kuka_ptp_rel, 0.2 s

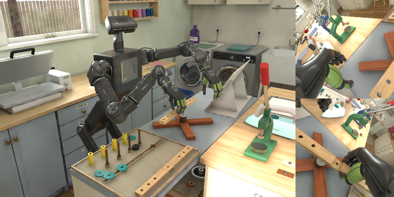R joints 57 27 -41 113 37 -106 45, 509 -119 119, 0 0 -100, 100 9 0, 25, tips 15 28 124, 21 68 125, 5 68 125, -12 67 122, -28 65 110. L joints 103 31 -96 85 78 -61 39, 601 92 154, 0 0 -100, -94 35 0, 65, tips 15 -7 125, 21 -86 125, 4 -86 126, -12 -87 122, -27 -89 109. Torso joints 404. Base. Camera 1088 -1209 663, -54 76 -36, 82 57 -2

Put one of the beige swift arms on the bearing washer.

R: PTP_REL {A1 1.55, A2 -2.91, A3 -2.75, A4 -1.20, A5 -1.22, A6 -0.58, A7 2.38}
R: GRIP(10.9)
L: PTP_REL {A1 0.08, A2 -0.02, A3 0.04, A4 -0.02, A5 0.08, A6 -0.09, A7 -0.04}
L: GRIP(64.9)
SET_torso({t1 -0.9})
